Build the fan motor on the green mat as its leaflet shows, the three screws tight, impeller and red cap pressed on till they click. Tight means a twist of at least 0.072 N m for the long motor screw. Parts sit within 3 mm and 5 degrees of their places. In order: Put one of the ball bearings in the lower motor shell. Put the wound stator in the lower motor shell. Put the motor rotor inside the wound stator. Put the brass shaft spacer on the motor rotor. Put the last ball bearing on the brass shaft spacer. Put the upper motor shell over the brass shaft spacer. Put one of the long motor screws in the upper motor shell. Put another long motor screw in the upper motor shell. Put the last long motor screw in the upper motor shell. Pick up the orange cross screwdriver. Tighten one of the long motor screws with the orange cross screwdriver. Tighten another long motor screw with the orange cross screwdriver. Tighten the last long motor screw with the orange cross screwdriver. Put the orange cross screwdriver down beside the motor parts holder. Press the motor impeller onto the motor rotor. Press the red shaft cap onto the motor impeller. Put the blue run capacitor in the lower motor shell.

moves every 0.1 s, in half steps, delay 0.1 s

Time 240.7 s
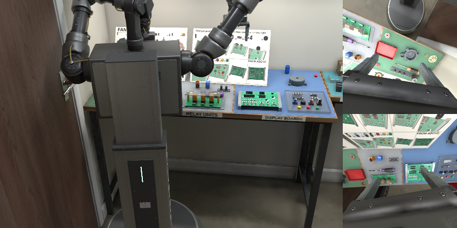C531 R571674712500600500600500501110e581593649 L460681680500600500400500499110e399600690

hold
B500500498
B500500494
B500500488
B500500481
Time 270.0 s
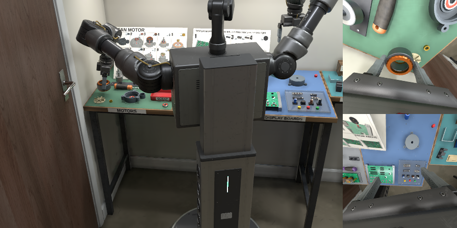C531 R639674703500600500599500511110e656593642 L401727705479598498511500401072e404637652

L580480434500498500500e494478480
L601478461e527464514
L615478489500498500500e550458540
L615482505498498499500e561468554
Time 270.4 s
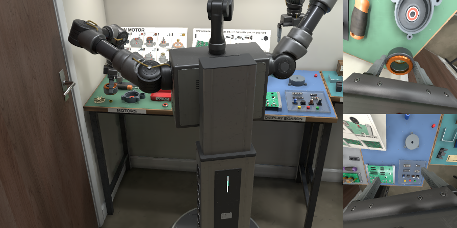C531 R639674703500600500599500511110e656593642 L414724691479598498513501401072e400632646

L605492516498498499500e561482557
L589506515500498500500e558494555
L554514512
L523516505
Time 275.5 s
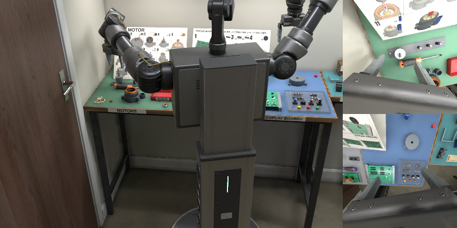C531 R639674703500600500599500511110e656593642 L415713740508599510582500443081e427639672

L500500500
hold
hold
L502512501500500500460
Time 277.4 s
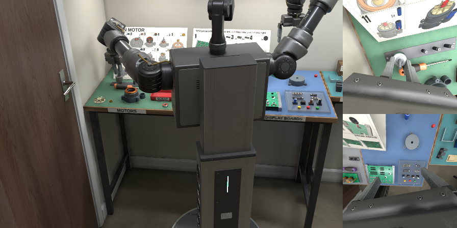C531 R640674703500600500599500511110e656593642 L416726741507599511582501443028e425646672

hold
hold
hold
hold
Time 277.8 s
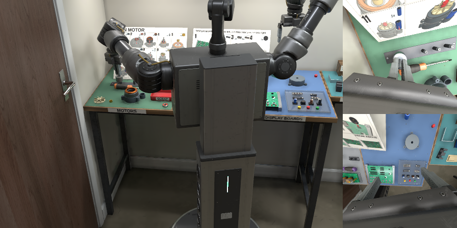C531 R639674703500600500599500511110e656593642 L416726741507599511582500443009e425646672

hold
L500498500500500500497
L500498500500500500497
L501498498500500500497
L501498498500500500497
L500498500500500500497
L500488500500500500497
L501476498500500500497
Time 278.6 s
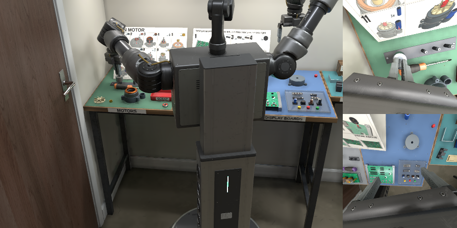C531 R639674703500600500599500511110e656593642 L416726741507599511582500443009e425646672

L503460499500500500497
L504452493500500500497
L514442473500500500497
L525444445500500500497
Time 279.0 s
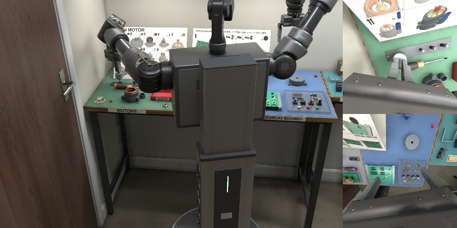C531 R639674703500600500599500511110e656593642 L417720740507599510582500443009e425642672

L536454419
L543466400
L548474391499500497500
L549478389e439470420
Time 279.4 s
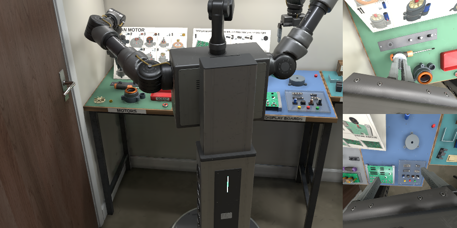C531 R639674703500600500599500511110e656593642 L423712726506599511582501443009e411633658

L551478391e452468426
L552478393498500499497
L547488402498500499497
L537506417498500499497
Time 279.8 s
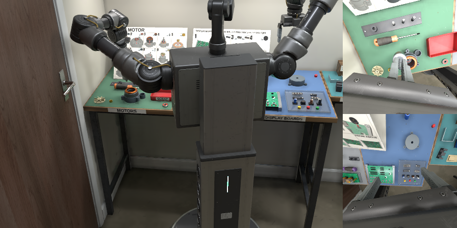C531 R640674703500600500599500511110e656593642 L433707705507599511582501443009e400629644

L523518448498500499497
L509520477
L502514497
L503510499
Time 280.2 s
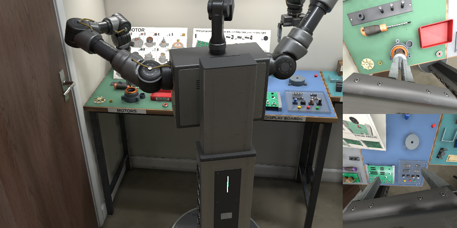C531 R639674703500600500599500511110e656593642 L437710694507599511582500443009e396630639

L503504499
L501502498
L500500500
L500500500500500500497
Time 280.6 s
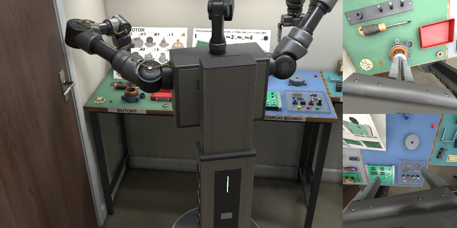C531 R639674703500600500599500511110e656593642 L438711694507599511582500443009e396631639

L500498500500500500497
L500498500500500500497
L501496498500500500497
L501498498500500500497
L501498498500500500497
L500498500500500500497
L500496500500500500497
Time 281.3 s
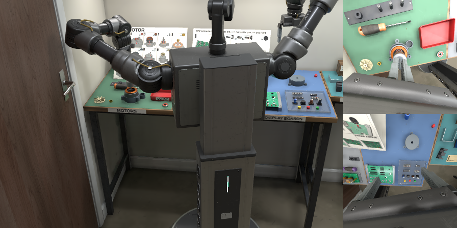C531 R639674703500600500599500511110e656593642 L438712694507599510582500443009e396631639

L500496500500500500497
L500498500500500500497
L500498500500500500497
L500504500500500500497
L503512499501500498497
L503522499501500498497
L500530500500500500497
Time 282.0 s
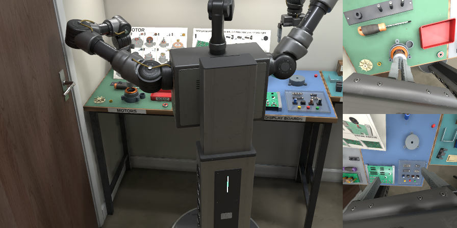C531 R640674703500600500599500511110e656593642 L438713694508599510582500443009e396632639

L499530502
L501528503
L500524500
L499524497500500500497
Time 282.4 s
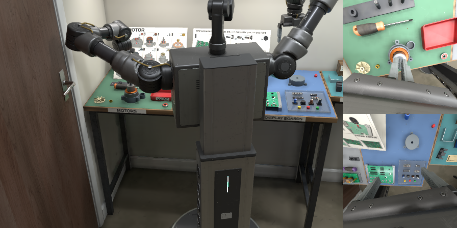C531 R639674703500600500599500511110e656593642 L438719694508599510582500443009e396635641

L499524497500500500497
L498524499500500500497
L500520500e499504502
L501516498500500500497
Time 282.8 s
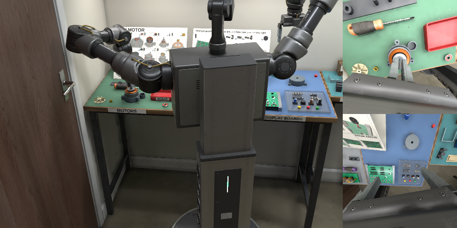C531 R639674703500600500599500511110e656593642 L438724694508599510582500443009e395638642

L501508498
hold
hold
hold
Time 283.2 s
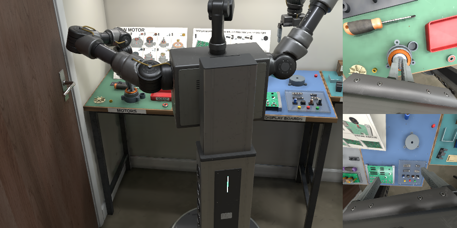C531 R639674703500600500599500511110e656593642 L438727694508599510582500443009e395639642

L500498500500500500515
L500498500500500500509
hold
hold
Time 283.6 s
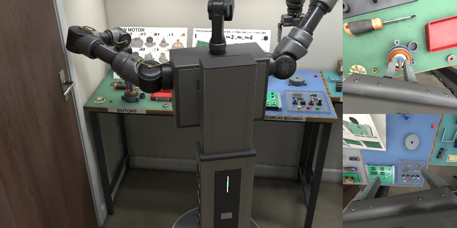C531 R640674703500600500599500511110e656593642 L438726694508599510582500443024e395639642

hold
hold
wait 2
L501484498500500500515
L501466498
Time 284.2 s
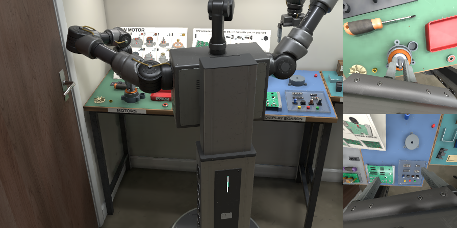C531 R640674703500600500599500511110e656593642 L438726694508599510582500443018e395639642

L500444500
L504434505500496500500
L519442530497474501500
L536466560493450503500
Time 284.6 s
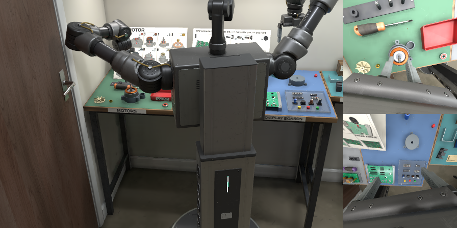C531 R639674703500600500599500511110e656593642 L438715695508599511583500445033e396635640

L552496584492434505500e583480594
L559518591491428504500e593494600
L563528593492426502500e603500599
L561530592492426502500e610506592
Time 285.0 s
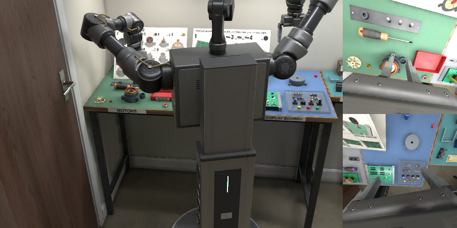C531 R640674704500600500599500511110e656593642 L448715711502600507599499486033e410630656

L559528591493426500500e613518587
L557530587493430500500
L543538567494446499500
L529544541498464499500
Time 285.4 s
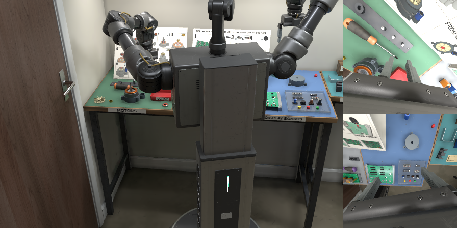C531 R640674703500600500599500511110e656593642 L460721728499600501594501534033e431634673

L508532517
hold
L497500501500500500500
hold
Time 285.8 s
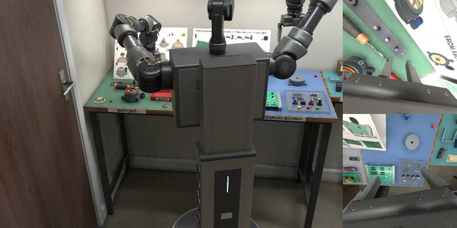C531 R639674703500600500599500511110e656593642 L462726731500600500590500544033e438639677

L502500501
hold
B500500505
R499498497 B500500516
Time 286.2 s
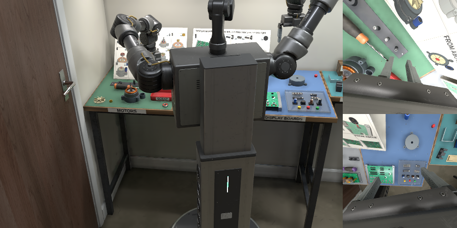C531 R640674703500600500599500511110e656593642 L462726732500600500590501544033e439640678

B500500532
R497500501 B500500548
R493500503 L494502499 B500500561
B500500569
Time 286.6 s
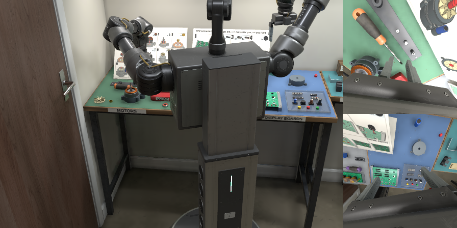C531 R627674713500600500598500521110e651593651 L448726723499600500585501553033e431639669

R496498500 B500500573
B500500570
L501498498 B500500565
B500500554
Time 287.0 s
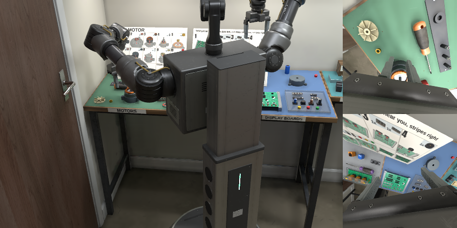C531 R597674728500600500591500540110e634593673 L420726701500600500572500569033e415640645

L502498501 B500500540
R503500499 L503498502 B500500523
R506500499
R507500500 L505498503
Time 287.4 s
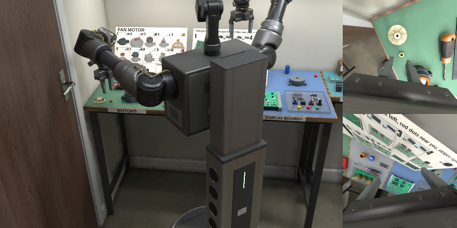C531 R582674733500600500587500549110e623593684 L408726689500600500565500576033e408639630

hold
hold
hold
L500516500
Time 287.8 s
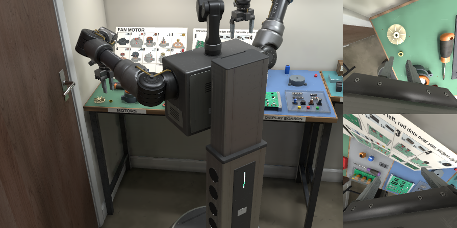C531 R583674733500600500587500549110e623593684 L409726689500600500565501576033e409639630

L503530502
L507546504
L507552504501502498500
L505552503
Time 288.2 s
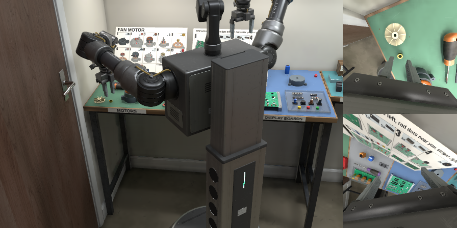C531 R583674733500600500587500549110e623593683 L410732690500600499565501576033e409643631

L503540502
L502526501
L502516501
hold
